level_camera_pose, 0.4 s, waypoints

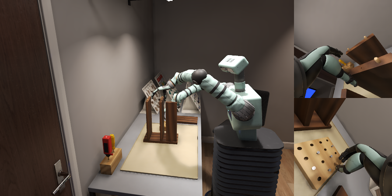R 145 744 1721, 0 100 0, -100 0 -5, 17, tips 12 24 104, 20 54 105, 5 54 105. L 66 471 1448, -30 95 -6, 93 31 18, 81, tips 13 10 103, 17 -89 104, 4 -90 105. Base. Camera 821, -1 31 95, 100 4 0
R536686680500600500400500495017t500500500i500500500m500500500 L517618612470595494593531518081t500500500i500500500m500500500 B500500500

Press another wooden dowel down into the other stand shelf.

R536686680500600500400500495018 L517632612470595494593531518080t500499500i500500501
